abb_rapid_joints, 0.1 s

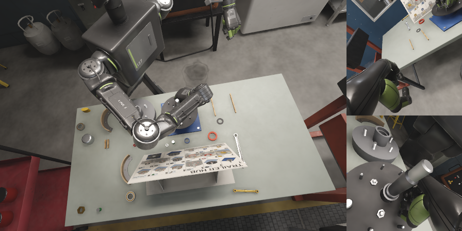R joints 84 18 -103 97 119 -82 -102, 309 -31 922, 1 -2 -100, -100 8 -1, 1, tips 18 35 106, 20 59 107, 7 43 67, -10 40 60, -21 39 54. L joints 54 111 -67 122 118 -42 -41, 319 403 1014, 0 1 -100, -76 65 0, 8, tips 18 -30 106, 18 -63 108, 7 -43 74, -10 -40 66, -22 -39 60. Torso joints 472. Base. Camera 580 -362 1761, -31 27 -91, 83 55 -11
T_ROB_R: MoveAbsJ [83.9,18.4,-103.1,97.4,118.6,-82.1,-101.7], vmax, fine, tool0;
T_ROB_R: g_MoveTo 0.7;
T_ROB_R: Set_thumb [17.9,35.4,105.9];
T_ROB_R: Set_index [19.5,58.9,106.7];
T_ROB_R: Set_middle [6.6,43.4,67.0];
T_ROB_R: Set_ring [-9.8,40.3,59.5];
T_ROB_R: Set_little [-21.2,39.4,54.1];
T_ROB_L: MoveAbsJ [53.6,111.1,-67.4,122.2,117.9,-41.9,-40.7], vmax, fine, tool0;
T_ROB_L: g_MoveTo 7.7;
T_ROB_L: Set_thumb [17.7,-30.5,106.4];
T_ROB_L: Set_index [17.7,-63.3,107.9];
T_ROB_L: Set_middle [6.6,-43.2,73.7];
T_ROB_L: Set_ring [-9.8,-39.8,66.4];
T_ROB_L: Set_little [-21.6,-38.9,59.8];
Set_torso [472.1];
Set_base [0.0,0.0,0.0];

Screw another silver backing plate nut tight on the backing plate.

T_ROB_R: MoveAbsJ [83.6,23.4,-103.0,100.7,119.4,-74.2,-91.4], vmax, fine, tool0;
T_ROB_R: g_MoveTo 0.0;
T_ROB_R: Set_thumb [18.4,37.9,104.9];
T_ROB_R: Set_index [19.8,56.9,105.7];
T_ROB_R: Set_middle [6.6,43.3,66.8];
T_ROB_R: Set_ring [-9.8,40.4,59.5];
T_ROB_R: Set_little [-20.8,39.4,53.3];
T_ROB_L: MoveAbsJ [53.6,111.0,-67.8,122.1,118.1,-41.7,-41.1], vmax, fine, tool0;
T_ROB_L: g_MoveTo 7.4;
T_ROB_L: Set_thumb [17.7,-30.6,106.3];
T_ROB_L: Set_index [18.1,-62.5,107.4];
T_ROB_L: Set_middle [6.6,-43.2,73.8];
T_ROB_L: Set_ring [-10.0,-39.9,66.2];
T_ROB_L: Set_little [-21.1,-38.9,59.1];
Set_torso [473.5];
Set_base [0.0,-0.1,0.0];
